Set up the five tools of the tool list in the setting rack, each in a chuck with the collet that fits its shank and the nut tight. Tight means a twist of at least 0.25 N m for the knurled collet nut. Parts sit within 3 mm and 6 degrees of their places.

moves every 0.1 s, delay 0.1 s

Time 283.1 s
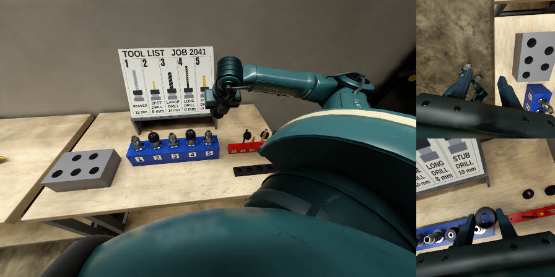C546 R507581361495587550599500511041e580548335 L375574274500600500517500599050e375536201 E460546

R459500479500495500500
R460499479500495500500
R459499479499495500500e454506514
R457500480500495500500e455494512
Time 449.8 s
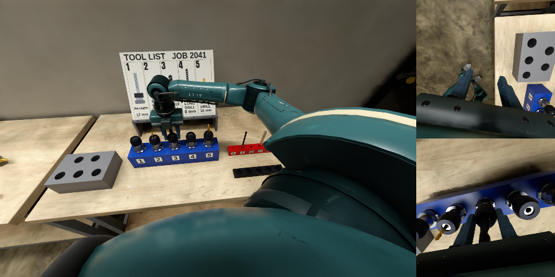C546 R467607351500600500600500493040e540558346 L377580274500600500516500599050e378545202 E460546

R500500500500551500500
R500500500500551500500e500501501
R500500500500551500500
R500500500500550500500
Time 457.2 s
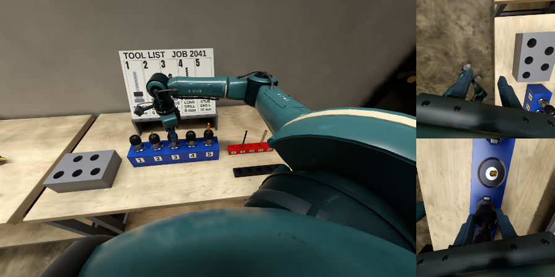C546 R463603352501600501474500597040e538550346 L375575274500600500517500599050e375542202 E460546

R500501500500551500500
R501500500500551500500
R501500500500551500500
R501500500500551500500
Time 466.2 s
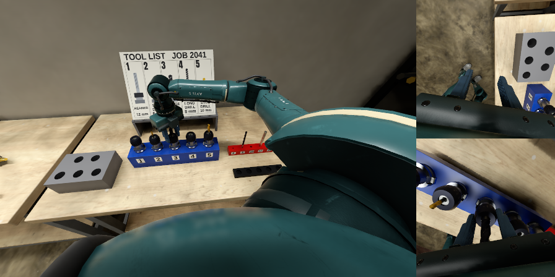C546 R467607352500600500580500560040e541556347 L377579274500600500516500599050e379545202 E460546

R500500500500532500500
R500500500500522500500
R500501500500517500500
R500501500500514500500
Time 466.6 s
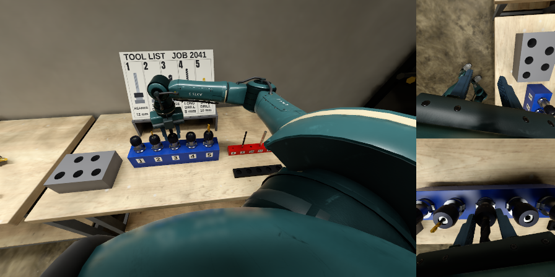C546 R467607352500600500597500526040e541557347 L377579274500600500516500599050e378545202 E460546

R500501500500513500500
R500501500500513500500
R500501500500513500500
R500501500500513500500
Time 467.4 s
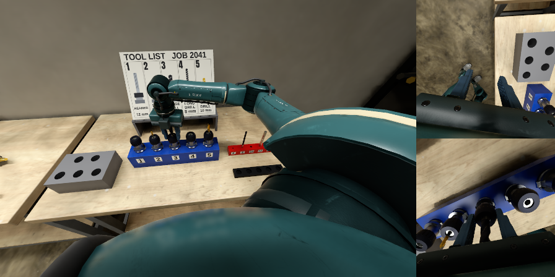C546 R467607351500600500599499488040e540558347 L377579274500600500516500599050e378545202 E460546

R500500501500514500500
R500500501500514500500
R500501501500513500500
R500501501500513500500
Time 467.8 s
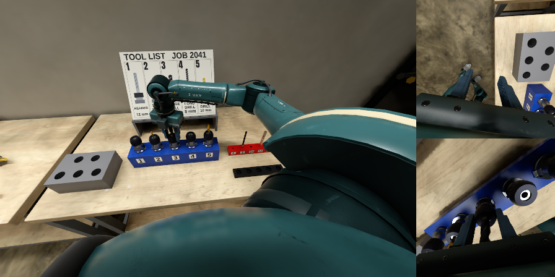C546 R467607351500600499595499469040e540558346 L377579274500600500516500599050e378545202 E460546

R500501501500514500500
R500501500500514500500
R500500500500513500500
R500500500500513500500
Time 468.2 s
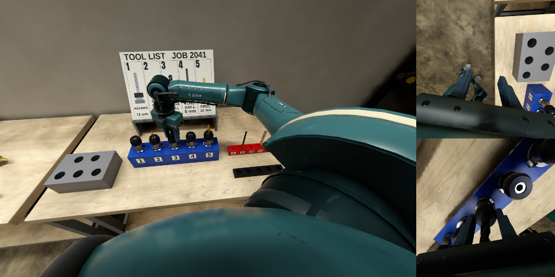C546 R467607351500600499587499451040e540559346 L377579274500600500516500599050e378545202 E460546

R500500500500513500500
R500500500500513500500
R500500500500514500500
R500500500500514500500
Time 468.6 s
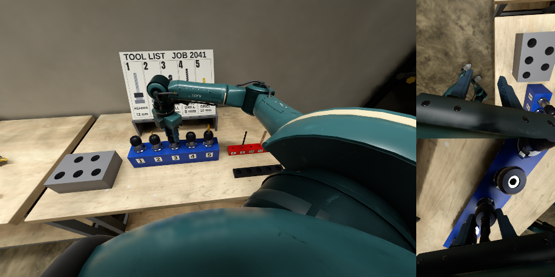C546 R467607350500600499576499435040e540559346 L377579274500600500516500599050e378545202 E460546

R500500500500513500500
R500500500500513500500e501498501
R500500500500513500500
R500500500500510500500
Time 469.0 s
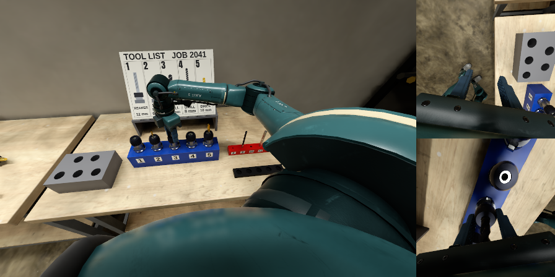C546 R467606350500600499563499422040e540558346 L377579274500600500516500599050e378545202 E460546

R500500500500507500500
R500500500500506500500
R500500500500505500500
R500500500500505500500
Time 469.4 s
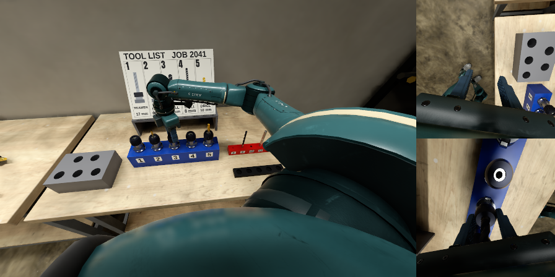C546 R466606350500600499556499417040e540558346 L377579274500600500516500599050e378545202 E460546

R500500500500505500500
R500500500500505500500
R500500500500505500500
R500500500500505500500
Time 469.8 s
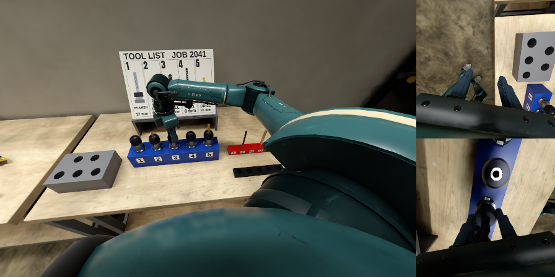C546 R466606350500600499551499414040e540559346 L377579274500600500516500599050e378545202 E460546

R500500500500505500500
R500500501500505500500
R500500501500506500500
R500500501500506500500
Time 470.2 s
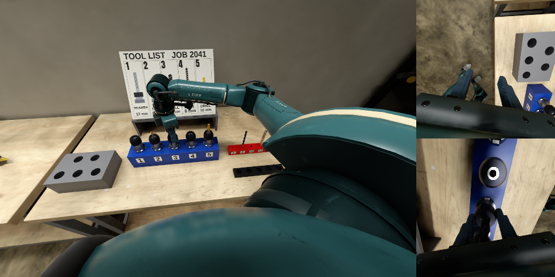C546 R466606350500600499545499411040e540559346 L377579274500600500516500599050e378545202 E460546

R500500501500505500500
R500500501500505500500
R500500501500506500500
R500500501500506500500
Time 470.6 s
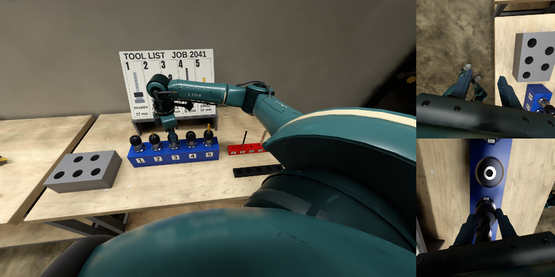C546 R466606350500600499539499408040e540559346 L377579274500600500516500599050e378545202 E460546

R500500501500505500500
R500500501500505500500
R500500501500506500500
R500500501500506500500
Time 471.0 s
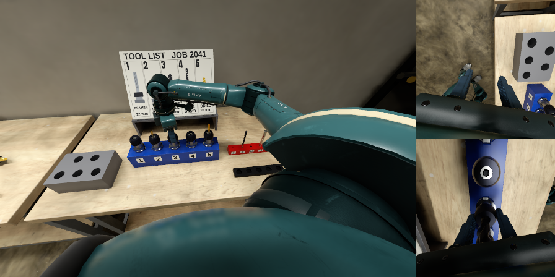C546 R466606350500600499534499406040e540559346 L377579274500600500516500599050e378545202 E460546

R500500501500505500500
R500500501500505500500
R500500501500505500500
R500500501500504500500
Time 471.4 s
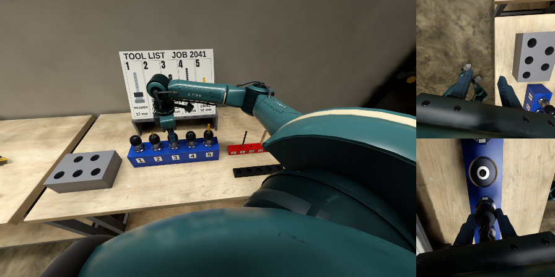C546 R466606350500600499529499404040e540559346 L377579274500600500516500599050e378545202 E460546

hold
hold
R500500501500503500500
R500500501500504500500
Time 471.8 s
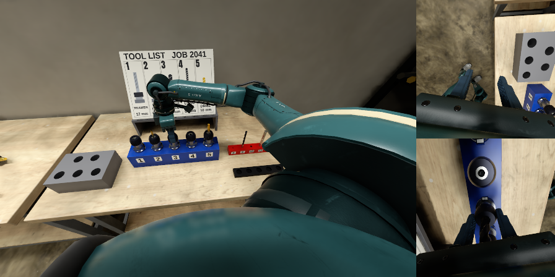C546 R466606350500600499526499403040e540559346 L377579274500600500516500599050e378545202 E460546

R500500501500505500500
R500500501500505500500
R500500500500505500500
R500500500500504500500
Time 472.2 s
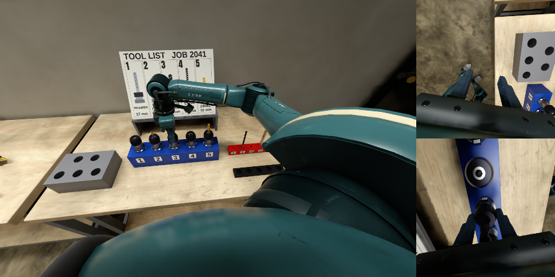C546 R466606350500600499521499402040e540559346 L377579274500600500516500599050e378545203 E460546

R500500500500503500500
hold
hold
R500500500500501500514
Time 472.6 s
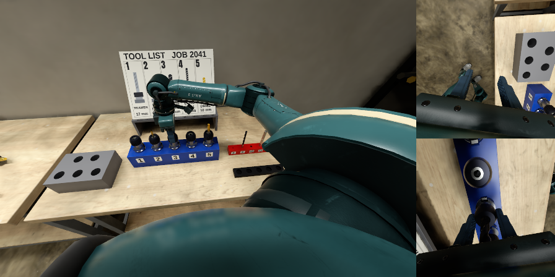C546 R466606350500600499519499402040e540560346 L377579274500600500516500599050e378545202 E460546

hold
hold
hold
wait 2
R500497500500499500500e500503501 Le500505501
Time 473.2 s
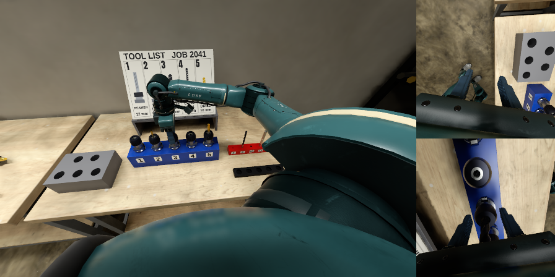C546 R466606350500600499518499402054e540560346 L377579274500600500516500599050e378545202 E460546

R500493501500497500500
R501489501500494500500
R501485500500491500500
R501482499500488500500
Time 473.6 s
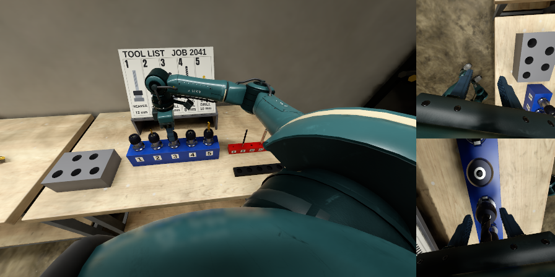C546 R464598349500600499524499403054e538554345 L375574274500600500517500599050e376541203 E460546

R500478500500486500500
R500473500500484500500
R500470500500483500500e498481503
R500470499500482500500e499473503
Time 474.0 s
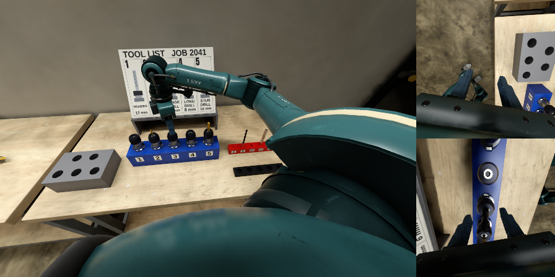C546 R465589349500600499542499409054e537551346 L375574274500600500517500599050e375542203 E460546

R500471500500482500500e500471502
R503474501500482500500
R507479501500482500503e505483500
R512486501500481500500 Le500499500
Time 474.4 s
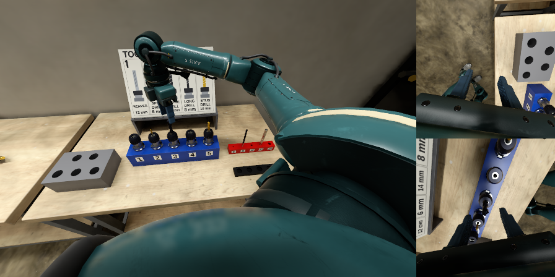C546 R466576350500600499567500426054e538538347 L375574274500600500517500599050e375541202 E460546

R518494501500481500494e518495500
R524501502500482500500
R525500503500482500500
R526503503500482499500
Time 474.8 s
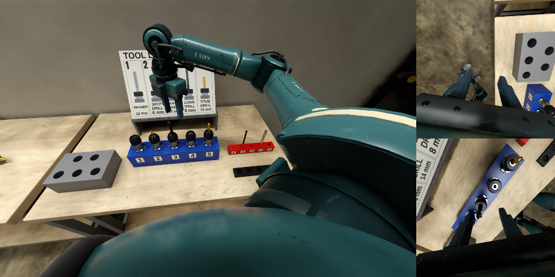C546 R475575351500600500585500447051e547539347 L375575274500600500517500599050e376542202 E460546

R526502503500482500497
R526502503499482500500
R527502503500482500500
R526502503500482500500
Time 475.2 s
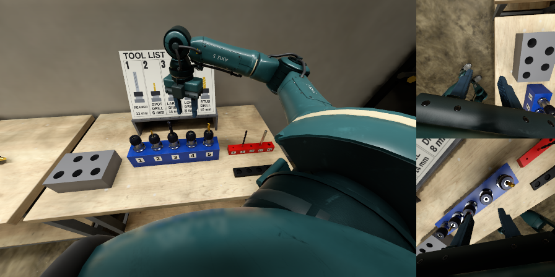C546 R486576352500600499596500473048e559540345 L375576274500600500517500599050e376542202 E460546

R526501503500482500497
R526501503500481499507
R526501504500481499500
R526501504500482500500
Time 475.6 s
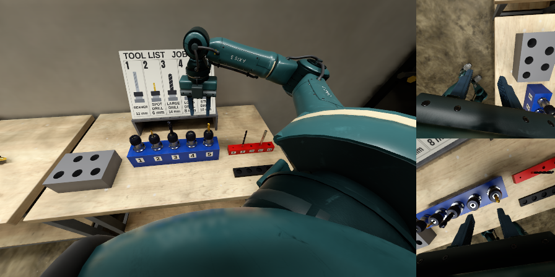C546 R497576354500600500600500500045e569540342 L375576274500600500517500599050e375542202 E460546

R526501503500482500500
R526501503500482500500
R526502503500482500496
R526502502500482500500
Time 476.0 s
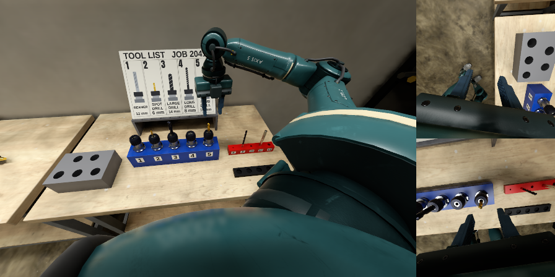C546 R507577356500600500597500524045e577540338 L375576274500600500517500599050e375542202 E460546

R526502502500481499500
R526502503500481499500
R527503503500482500500
R527502502500482500500
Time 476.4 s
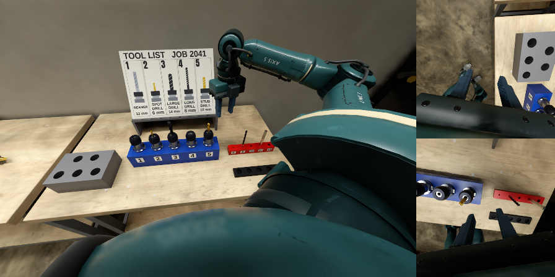C546 R520578357501600500585499553041e589539330 L375576274500600500517500599050e375542202 E460546

R526502502500482500496e518502485
R525502502500482500500
R526502503500481500500
R527501503500481500500
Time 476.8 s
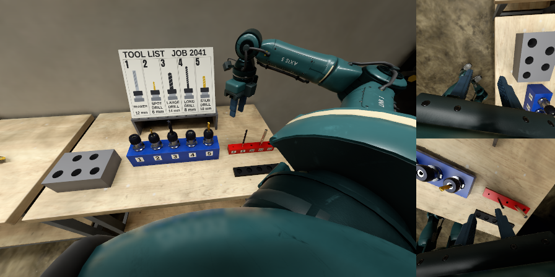C546 R531577358500600500567499574037e597538323 L375574274500600500517500599050e375542203 E460546

R527501502500482499500
R527501502500482499500
R527501503500481500496e513500483
R527502504499481500500
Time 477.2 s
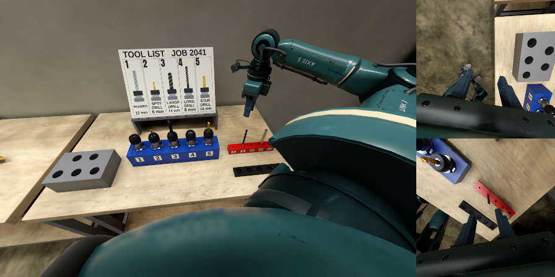C546 R542578360501600501544499590037e603537315 L375574274500600500517500599050e375542203 E460546

R525502504500482500500
R525502503500482500500
R526502502500481500500
R526503503500481499500e509501485
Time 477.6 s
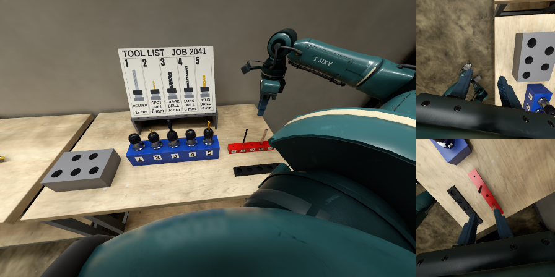C546 R553578361500600500518500598033e608535308 L375573274500600500517500599050e375541203 E460546

R525505503500482499497 Le500497499
R521512503500485500500e507501487
R517520502500488500500
R511532501500493500500
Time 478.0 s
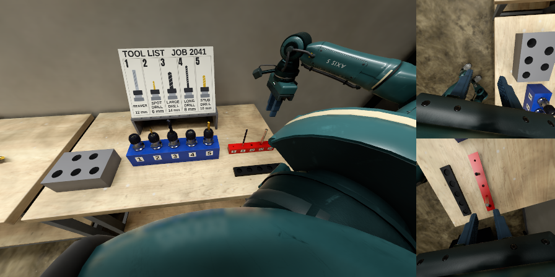C546 R562582362500600500494500600030e611536303 L375574274500600500517500599050e375542203 E460546

R504540501
R501542501
R499538501
R499530501
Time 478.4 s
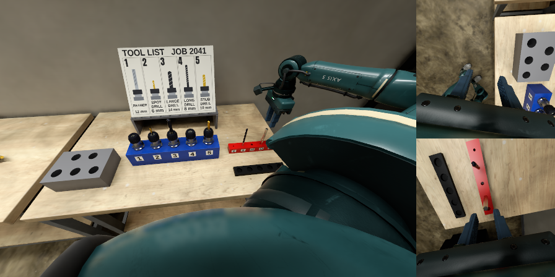C546 R562598365501600500489500599030e608534305 L373573276500600500517500599050e374541205 E460546

R500523500
R500516500
R500511500
R500505500
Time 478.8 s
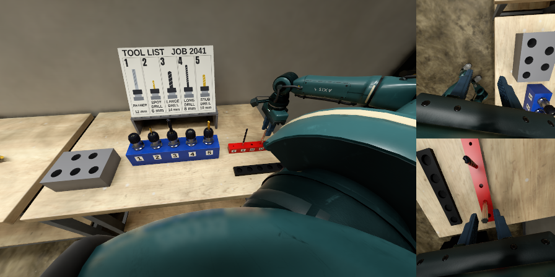C546 R562607365501600500489500599030e608534307 L373573276500600500517500599050e374541205 E460546

hold
R500500500
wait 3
R500500500500500500490
R500500499
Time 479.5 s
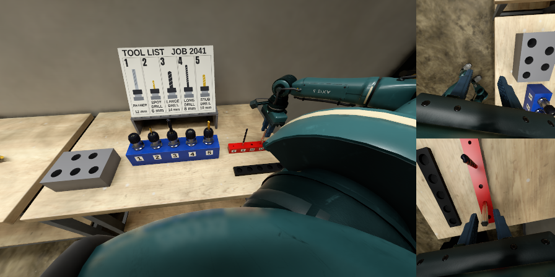C546 R562608365501600500489500599030e608534307 L373573276500600500517500599050e374541205 E460546

hold
hold
R499500500500500500480
hold
